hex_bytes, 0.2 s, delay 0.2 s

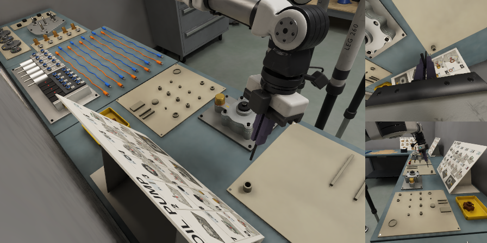R 113 399 328, -21 97 -15, 44 -4 -90, 4. Base. Camera 527, -9 71 70, 99 13 0

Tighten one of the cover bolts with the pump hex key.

83475477387989A973FFF800800800
